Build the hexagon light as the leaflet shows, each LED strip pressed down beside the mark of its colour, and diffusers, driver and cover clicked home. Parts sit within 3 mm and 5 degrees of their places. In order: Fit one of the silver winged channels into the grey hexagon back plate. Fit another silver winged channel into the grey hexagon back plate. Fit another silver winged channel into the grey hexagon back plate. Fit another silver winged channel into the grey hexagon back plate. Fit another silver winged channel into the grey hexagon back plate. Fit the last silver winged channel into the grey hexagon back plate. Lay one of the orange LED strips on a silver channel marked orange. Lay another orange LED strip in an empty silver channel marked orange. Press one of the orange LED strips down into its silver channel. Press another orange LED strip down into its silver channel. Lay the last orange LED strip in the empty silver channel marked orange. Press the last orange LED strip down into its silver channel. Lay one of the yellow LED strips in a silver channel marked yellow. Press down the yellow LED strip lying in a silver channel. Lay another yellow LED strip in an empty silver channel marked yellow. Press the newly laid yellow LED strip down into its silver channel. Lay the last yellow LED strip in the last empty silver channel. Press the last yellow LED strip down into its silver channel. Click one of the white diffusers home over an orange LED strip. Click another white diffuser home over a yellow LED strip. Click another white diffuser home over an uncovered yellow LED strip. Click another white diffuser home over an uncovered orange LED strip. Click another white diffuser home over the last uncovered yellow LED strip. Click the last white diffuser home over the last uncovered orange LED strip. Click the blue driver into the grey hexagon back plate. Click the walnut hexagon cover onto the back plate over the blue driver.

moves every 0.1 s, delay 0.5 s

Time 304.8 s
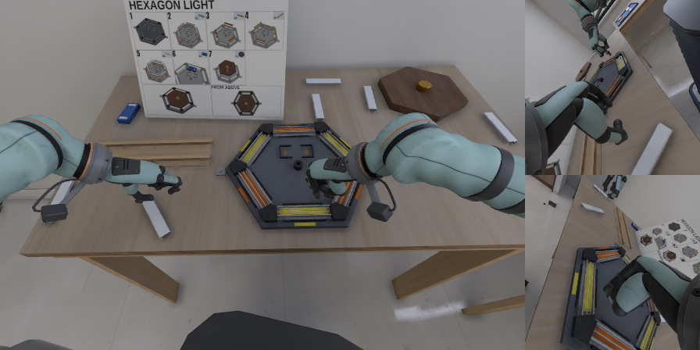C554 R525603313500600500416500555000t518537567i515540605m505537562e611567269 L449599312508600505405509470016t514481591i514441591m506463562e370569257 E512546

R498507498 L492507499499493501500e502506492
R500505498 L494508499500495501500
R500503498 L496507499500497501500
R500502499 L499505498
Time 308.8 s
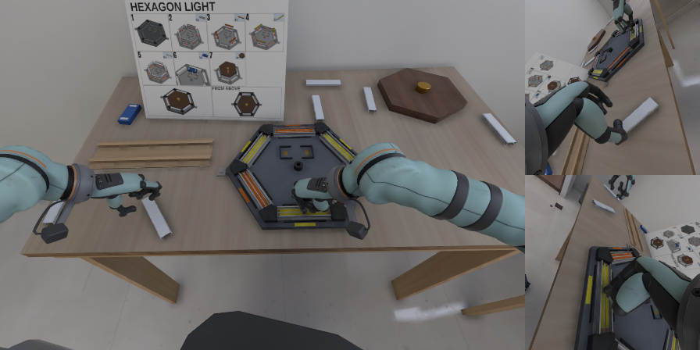C554 R520615312499600500414499551000t518537568i515538604m505537562e606576269 L437608313504600503419505442017t514481591i514440592m505463562e369572243 E512546

Lt499504499i501498499m500489499
Ri499504501
hold
R501500499i499504502 Lm500501500
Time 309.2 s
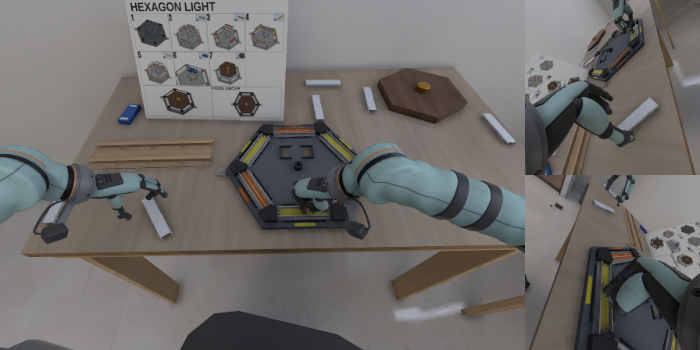C554 R520614312499600500414499551000t518537568i515539604m505537562e606576270 L437608313504600503419505442064t514502605i515415605m503437603e369572243 E512546

R502497499i499503501 Lm500501500
R503489500i499503501 L501499499t500498501i500502501m500502500
R505480500 L501500499
R512475501500501500500i500499500 L501500499t500496501i500504501m500504500
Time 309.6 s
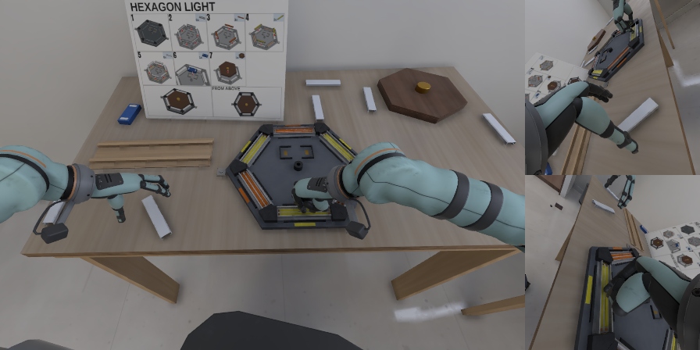C554 R520614312499600500414499551000t518537567i515540604m505537562e606576270 L437608313504600503419505442081t513510603i517411604m503410605e369572243 E512546

R522473503500502500500 L501500498i500505501m500502500
R531476505500503500500i500497499 L501501498m500502500
R536482506500504500500 L501501499t500496500i500503500m500504500
R539487506500504499500 L501501499i500504500m500505500
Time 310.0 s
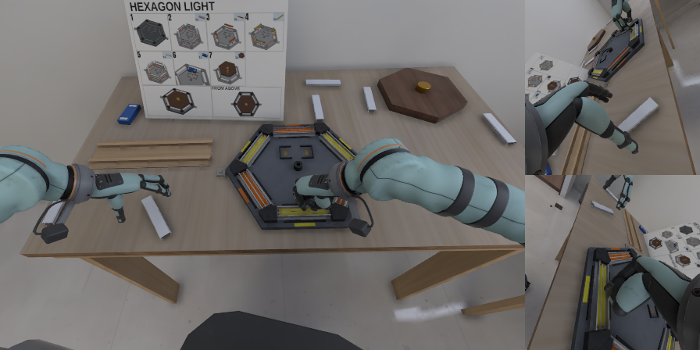C554 R521611312499600500414499551000t518537567i514543605m505537562e607575270 L437608313504600503419505442081t513510603i517412604m503412605e369572243 E512546

R541490506500504499500 L501501499m500505500
R542493506500504500500 L500501499t500498500i500505500m500505500
R542495507500504500500i500499500 L500502499t500498499m500505500
R542497507500505500500 L501503499t500496500i501505500m500505500
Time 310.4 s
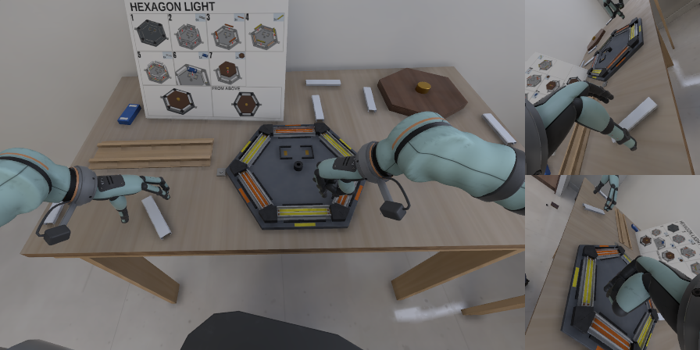C554 R531601314499600500416499554000t518537567i514541605m505537562e613566267 L437609313504600503419505442078t513507604i517417605m503414605e369573243 E512546

R542498507500505500500i500501500 L501502499t500496500m500505500
R542498507500504499500 L500502499t500495500i500505500m500505500
R541498507500504499500i500501500 L500503499t500496500m500504500
R538498506500504499500 L501503499t500496500i500505500m500505500
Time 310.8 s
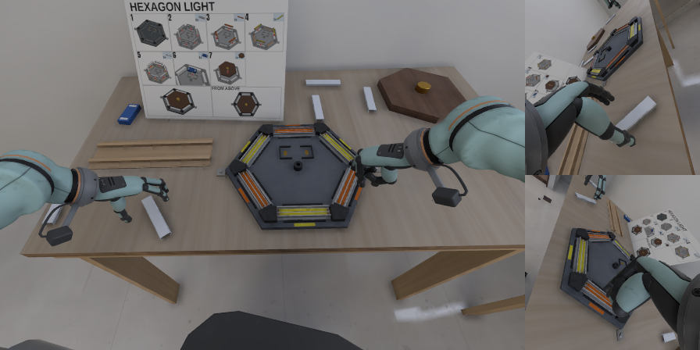C554 R550597317500600501420499559000t518537567i514540604m505537562e622560257 L437610313504600503419505442068t513503605i517422605m504421605e369574242 E512546

R536498506500504500500i500501501 L501503499t500496500
R533498506500504500500 L500504499t500496500i500504500m500504500
R527499505500503499500 L500504499t500496500
R522499504500502499500i500501501 L500504499t500496500i500502500m500502500
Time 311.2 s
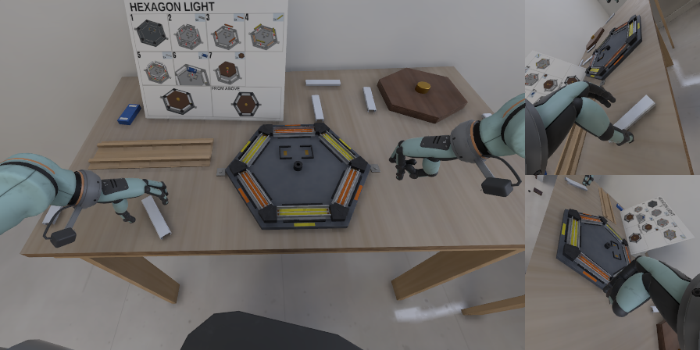C554 R568597321500600501424500565000t518537567i515538604m505537562e627557248 L437612313504600503419505442058t513497605i518427605m504427605e370575242 E512546

R517499503500502500500 L500503500t500496500
R512499502 L500502499t500498500i500502500m500501500
R508498501500501499500 L500501499t500498500i500502500m500502500
R505498500 L499500499t500499500i500501500m500501500
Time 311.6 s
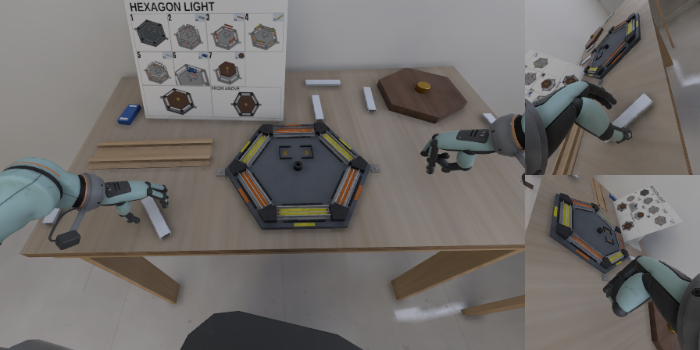C554 R584597324500600500428500569000t518537568i515539604m505537562e629555243 L437614313504600503419505442049t513493605i518432605m504431605e370576242 E512546

R502498499 L499500499i500499500
Lt500499500i500499500m500499500
hold
hold
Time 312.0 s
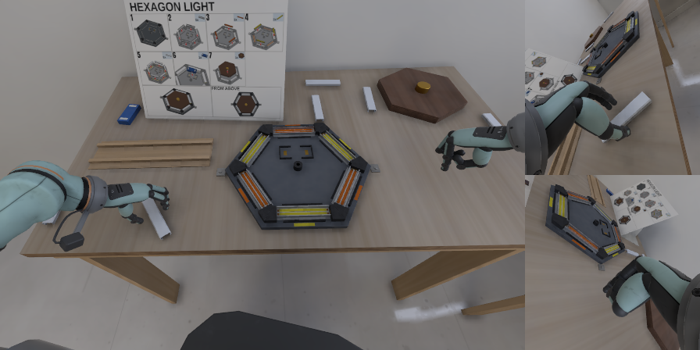C554 R591597325500600500429500571000t518537567i515539604m505537562e630554241 L437616313504600503419505442044t513490605i518434605m504433605e371577242 E512546

hold
hold
hold
L499499499
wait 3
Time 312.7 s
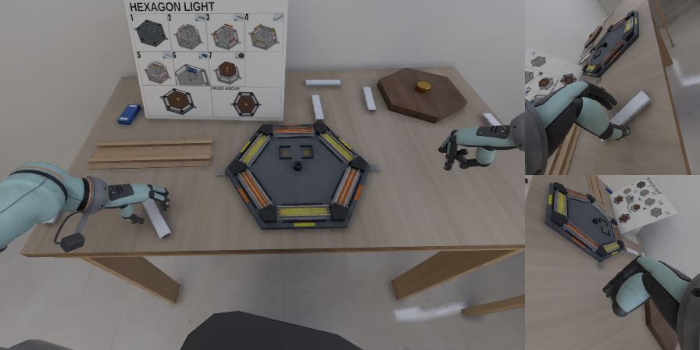C554 R592597325501600500430500571000t518537567i515538604m505537562e630554241 L437616313504600503419505442042t513488605i518433605m504433605e371578241 E512546

L500500499500500501500t500499500i500501500
L501502499499500502500t500497500i500502500m500501500
L501503500498500502500t500498500m500502500
L501503500498500502500t500498500m500501500
L500502499t500497500i500502500m500501500
L500501499t500499500i500501500
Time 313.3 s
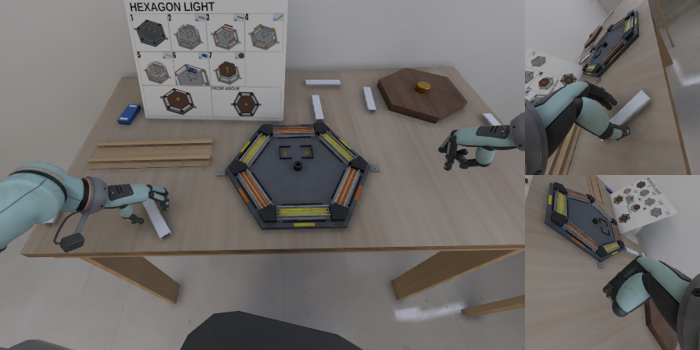C554 R592597325501600500430500571000t518537567i515538604m505537562e630554241 L437617313504600503419505442042t513488605i518434605m504433605e371578241 E512546

L500500499t500497500i500502500m500501500
L500500499t499500500i500501500m500502500e502505501
L500501499t500501500
Lt500501500i500499500
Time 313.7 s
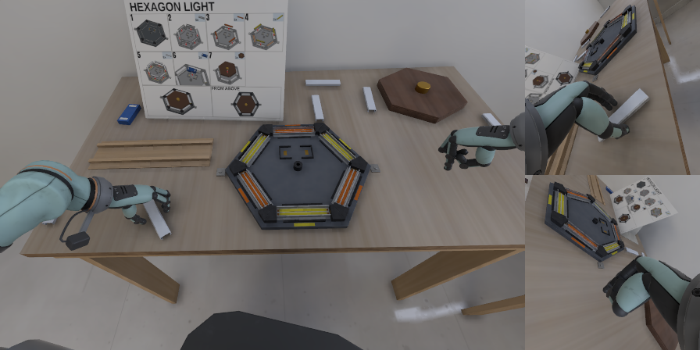C554 R592597325501600500430500571000t518537567i515538604m505537562e630554241 L437618313501600501419501442039t513486605i518435605m504434605e371577244 E512546

L500500499
L500501499
L500499499
hold
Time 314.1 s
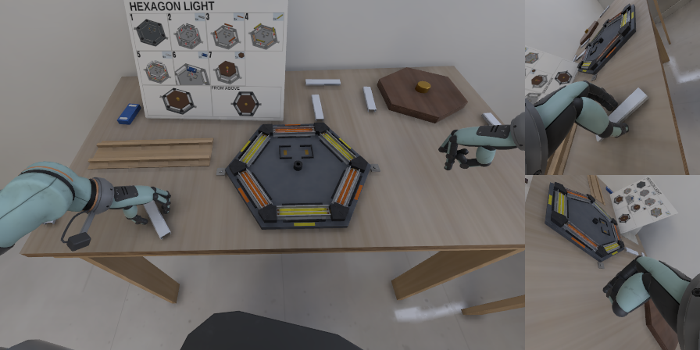C554 R592596325501600500430500571000t518537567i515538604m505537562e630554241 L437619313501600501419501442035t513484605i518437605m504436605e371578243 E512546

hold
hold
hold
hold
Lt500497500i500503500m500502500
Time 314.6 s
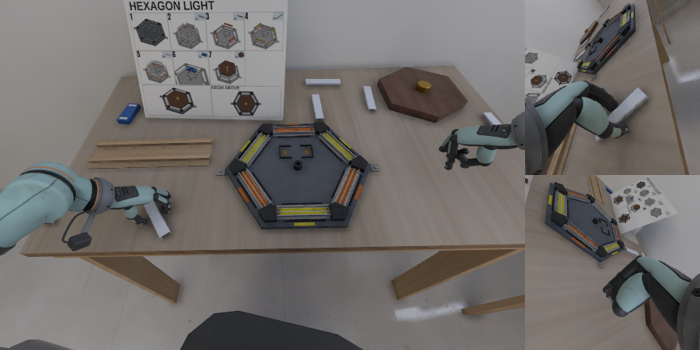C554 R592596325501600500430500571000t518537567i515538604m505537562e630554241 L437619313500600500419501442036t512485605i518436605m504436605e371578243 E512546

Lt500491500i500508500m500508500
Lt500492500m500507500
Lt500494499i500503500m500501500
Lt501492498i500504499m500502499
Lt501492498i500504499
Lt500494499
Lm500502500
hold
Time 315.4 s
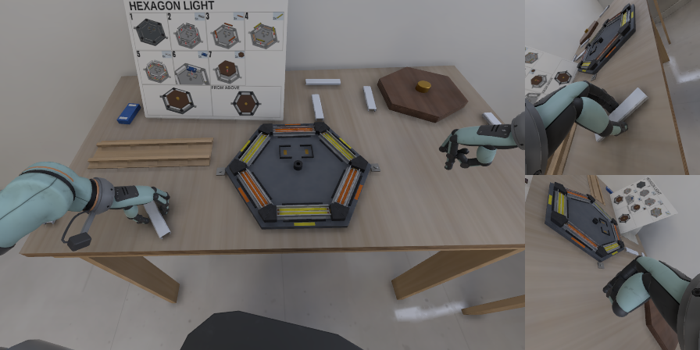C554 R592596325501600500430500571000t518537567i515538604m505537562e630554241 L437619313501600500419501442025t513480605i518442605m504442605e371578243 E512546

hold
Li500504499m500503499
L499498499
L500495499
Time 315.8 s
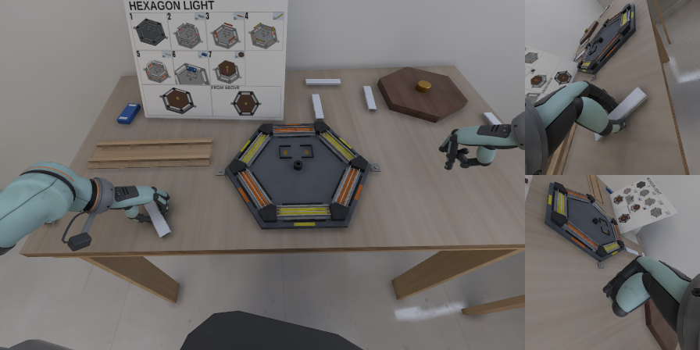C554 R592596325501600500430500571000t518537567i515538604m505537562e630554241 L437619313501600501419501442021t513476604i518443605m504443605e371578243 E512546

L502491499500501500500
L506485500500502500500
L512480501500503500500
L521478503500506500500
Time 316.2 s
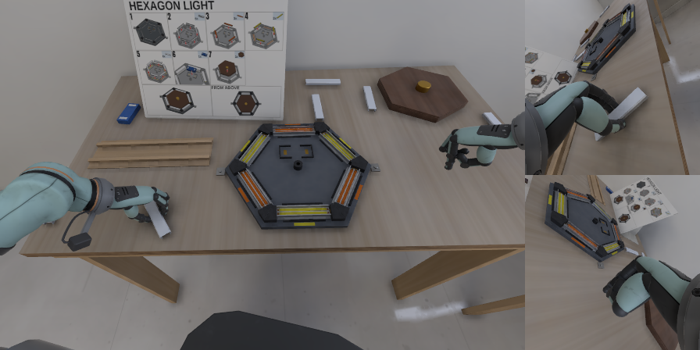C554 R592596325501600500430500571000t518537567i515538604m505537562e630554241 L437619313501600501419501442021t513476604i518444605m504443605e371578243 E512546

L530479504501509500500
L535483505501511500500e509498541
L537486506501512499500
L539490505501512499500
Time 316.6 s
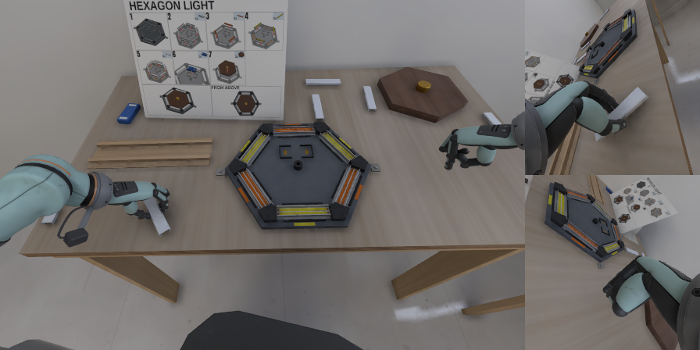C554 R592596325501600500430500571000t518537567i515538604m505537562e630554241 L439614313500600501418501443021t513477604i518444605m504443605e370576245 E512546

L541493505501512499500
L541494505501513499500e528516541
L540495504501513499500
L540497505501512499500
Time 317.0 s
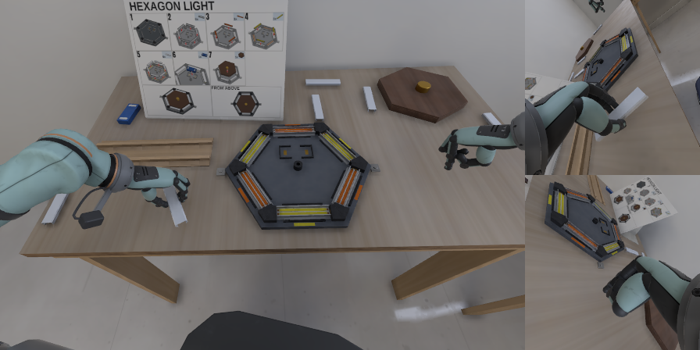C554 R592596325501600500430500571000t518537567i515538604m505537562e630554241 L453607315500600502410500456021t513477604i518444605m504443605e372572261 E512546

L540498505501512499500
L540498505501513499500e538514530
L541498505501513499500
L541499505501512499500
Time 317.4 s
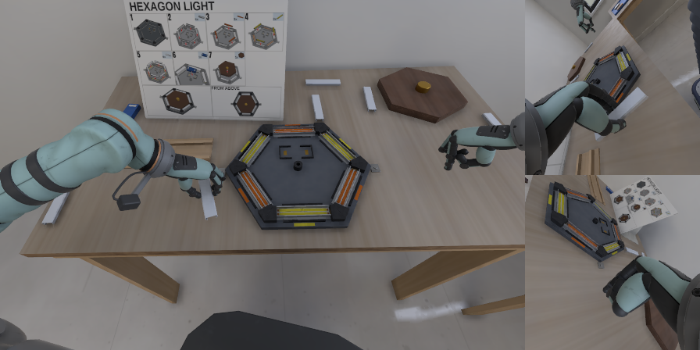C554 R592596325501600500430501571000t518537567i515538604m505537562e630554241 L471604318501600503404501474021t513477604i518444605m504443605e382576279 E512546

L542498505501512499500
L542499505501512499500
L542500504501512499500
L541500505502512499500e544504513
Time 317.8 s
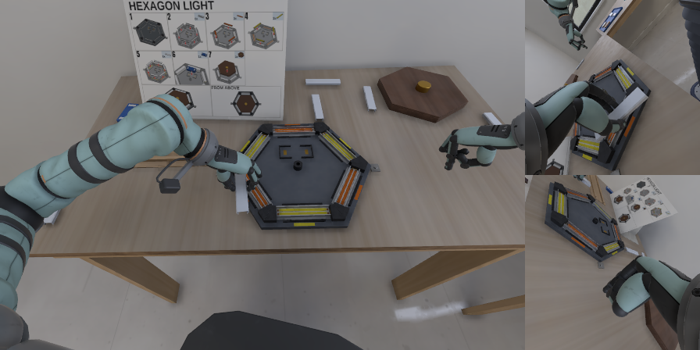C554 R592596325501600500430500571000t518537567i515538604m505537562e630554241 L489604320501600503400502493021t513477604i518444605m504443605e397581294 E512546

L540500506502512499500
R499498499 L540501506501512499500
L540501505501511499500
L537502504502511499500
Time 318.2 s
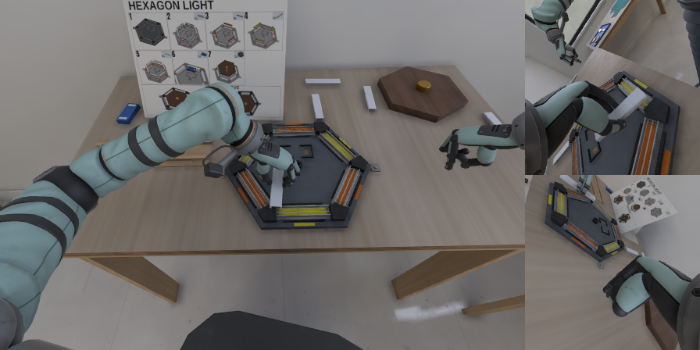C554 R591596325501600500430500571000t518537567i515538604m505537562e630554240 L508604322502600503401502512021t513477604i518444605m504443605e415583304 E512546

L533503503502510499500
L527503503501508499500
L521504503501507498500
L516505502501505498500
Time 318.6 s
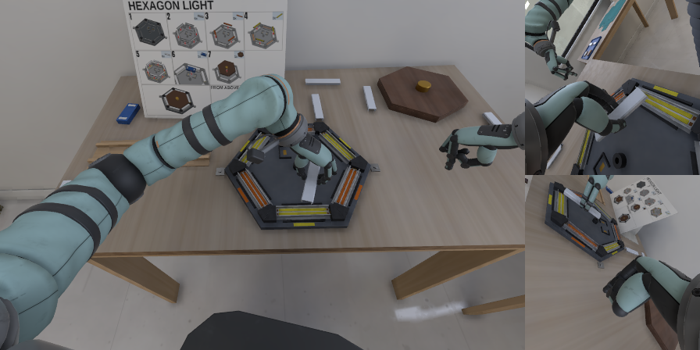C554 R591596325501600500430500571000t518537567i515538604m505537562e630554240 L526605325503600504405502530021t513477604i518444605m504443605e435582310 E512546

L512504501501503499500
L508504500501502500500
L503504500
L500502499
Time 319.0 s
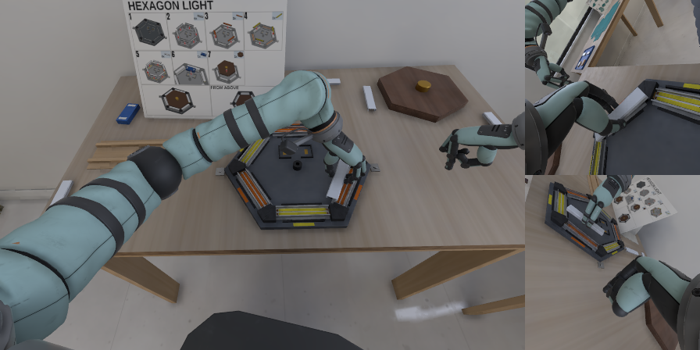C554 R591596325500600500430500571000t518537567i515538604m505537562e629553240 L540607327504600505410502544021t513477604i518444605m504443605e451580311 E512546

L499501499t501494499
hold
hold
hold
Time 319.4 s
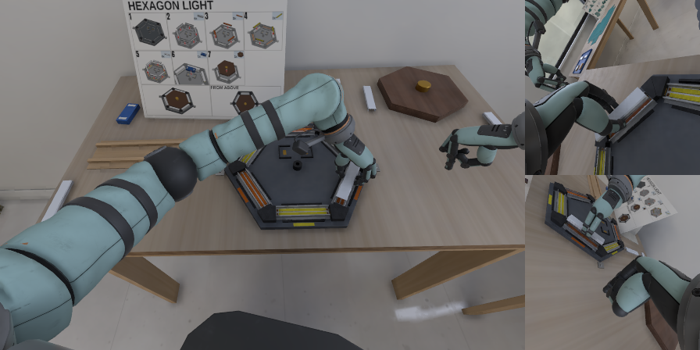C554 R591596325500600500430500571000t518537567i515538604m505537562e630553240 L546610328505600505413502549021t513477604i518444605m504443605e458579310 E512546

hold
L498498499500501500500
hold
L498498500
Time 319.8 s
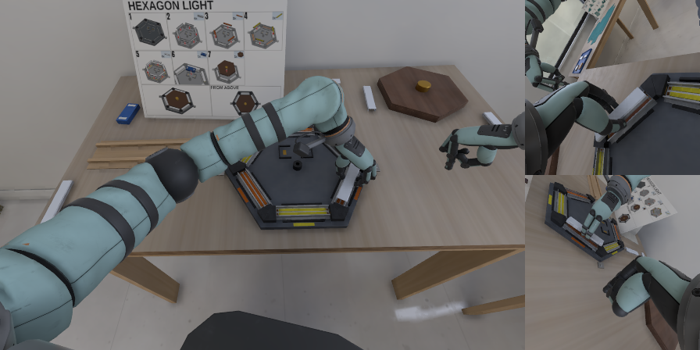C554 R591596325500600500430500571000t518537567i515538604m505537562e630553240 L546611328505600505413502548020t513477604i518444605m504443605e459580310 E512546

hold
hold
hold
L499499498
L499500498501500500500
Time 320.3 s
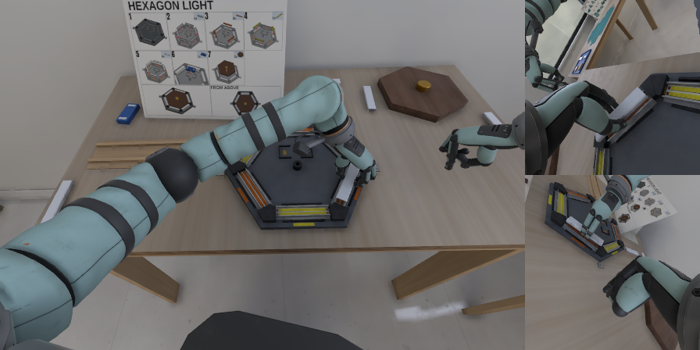C554 R591596325500600500430500571000t518537567i515538604m505537562e630553240 L546611328505600505413502549020t513477604i518444605m504443605e459580310 E512546

L499500498
L499500498501500501500
L499501498501501501500
L499501498
L499501498
L498500498
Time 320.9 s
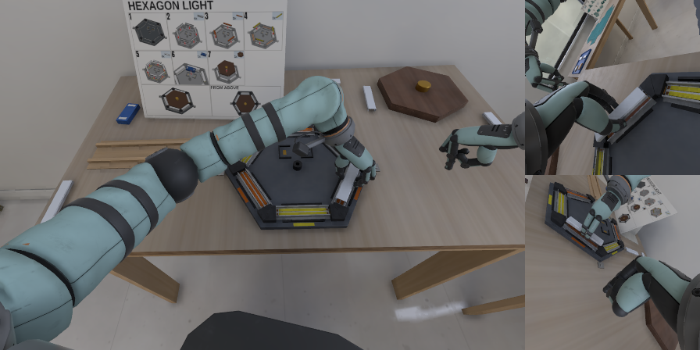C554 R591596325500600500430500571000t518537567i515538604m505537562e630553240 L546611327505600506413502549020t513477604i518444605m504443605e459580310 E512546

hold
L498499498
hold
L498500499499500501500
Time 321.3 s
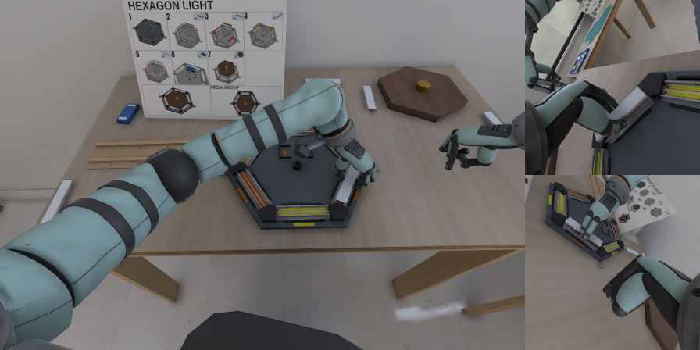C554 R591596325500600500430500571000t518537567i515538604m505537562e630553240 L546612327504600507413500550020t513477604i518444605m504443605e459580310 E512546

L498500499498500501500
L499500499498500501500
L499500499
L499499499499500500500
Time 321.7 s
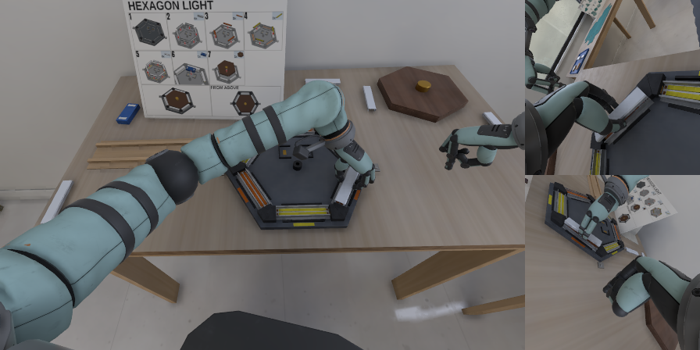C554 R591596325500600500430500571000t518537567i515538604m505537562e630553240 L546612327504600507413500550020t513477604i518444605m504443605e459580309 E512546

L499499499498500501500
L499500499
L499500499499500500500
L499499499
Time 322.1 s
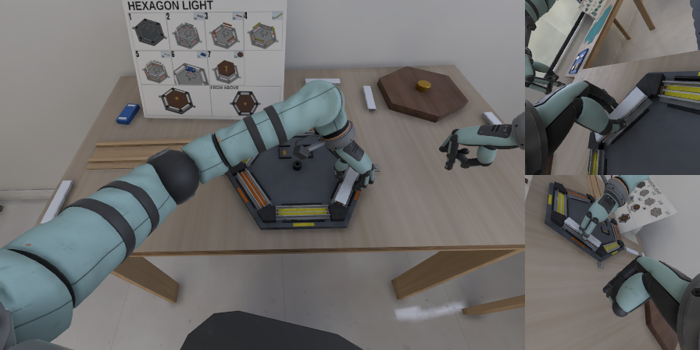C554 R591596325500600500430500571000t518537567i515538604m505537562e629553240 L545613327503600504413500550020t513477604i518444605m504443605e459580309 E512546

L499500499
hold
hold
hold
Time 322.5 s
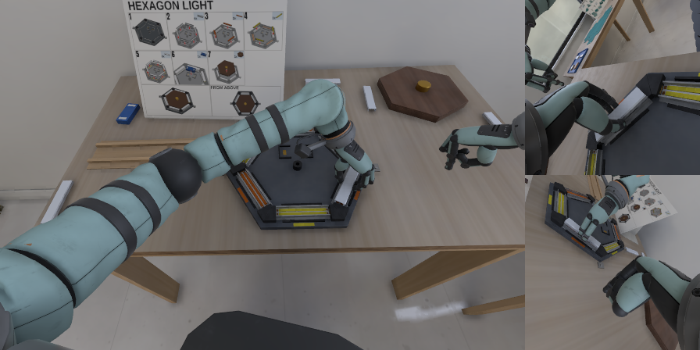C554 R591596325500600500430500571000t518537567i515538604m505537562e630553240 L546614327501600502413500550020t513477604i518444605m504443605e460579309 E512546

L499500499t501489497i499506499m500504499
Lt502483494i499510497m500506498
L498501500t502482494i499511497
Lt502481494m500506498
L499501499t502482494i500511497
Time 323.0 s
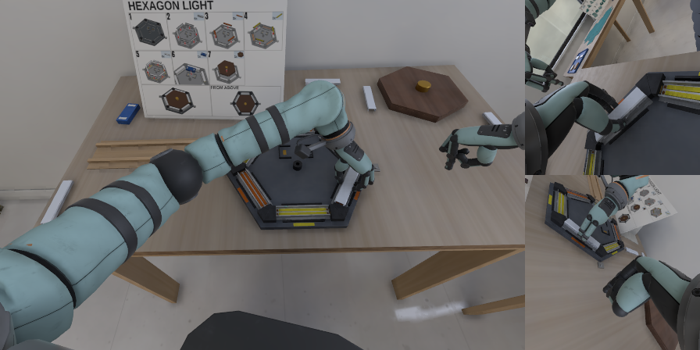C554 R591596325500600500430500571000t518537567i515538604m505537562e630553240 L546614327502600502413501550020t513477604i518444605m504443605e461580309 E512546

L499501499
L498502499
L499503499
hold
L498503499
hold
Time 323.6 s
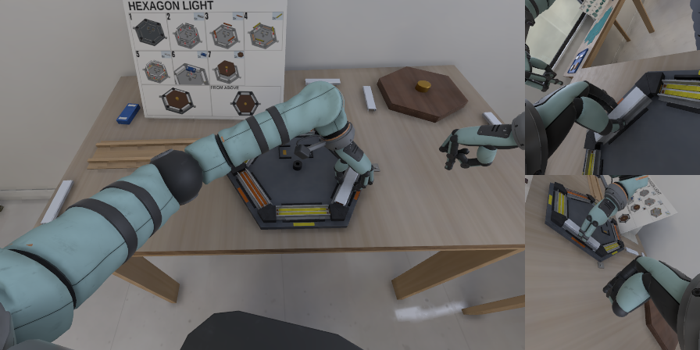C554 R591596325500600500430500571000t518537567i515538604m505537562e630554241 L546615327502600502413501550019t513476604i517445605m503444605e461580309 E512546

hold
L498501500t501491498i500506499m500503500
L498500500t499500500i500500501m500501500
L498500499t500501500i500499500m500499500
L498499500t500502500i500499500m500498500
Lt500502500i500498499m500498500
Lt500502500i500497500m500497500
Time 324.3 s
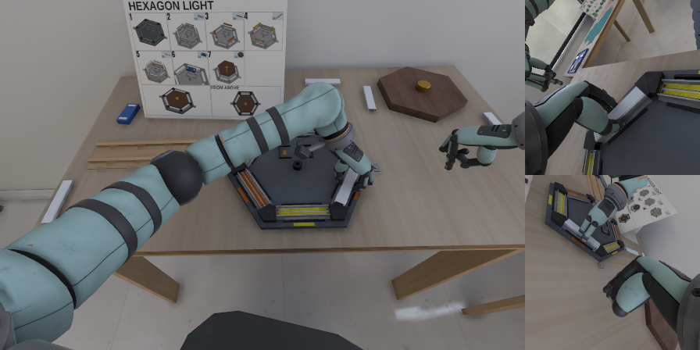C554 R591596325500600500430500571000t518537567i515538604m505537562e630554241 L546615327502600502413501550019t512475604i518445605m503444604e461580309 E512546

Lt500507500i500493500m500494500
hold
Lm500497500
hold
hold
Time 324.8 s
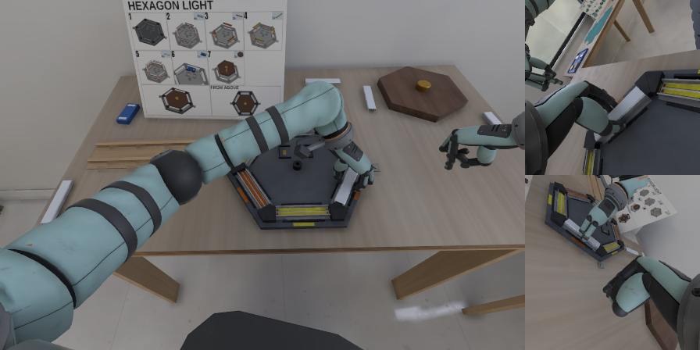C554 R591596325500600500430500571000t518537567i515538604m505537562e629553240 L545615327502600502413501550023t512478604i518442605m503442605e460580309 E512546

L498495498
L496491498
L491486498500499500500i500501500
L484482498500498500500t501501500m500499500
